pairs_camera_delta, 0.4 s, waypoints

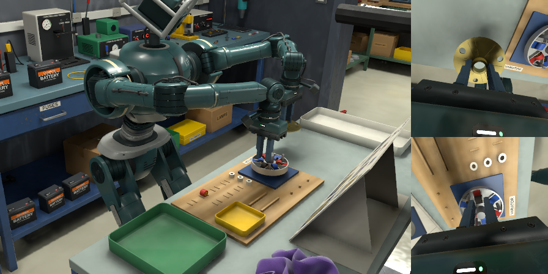R 178 56 1325, -4 91 42, -76 -30 57, 20. L 273 -55 1493, -4 91 42, -65 30 -70, 34. Base. Camera 1575, 4 -90 -42

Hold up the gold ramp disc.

R: position x=+2 y=+20 z=+7 | L: position x=+0 y=-1 z=+0 grip=-34 | base forward=+0 left=+0 turn_left=+0.0
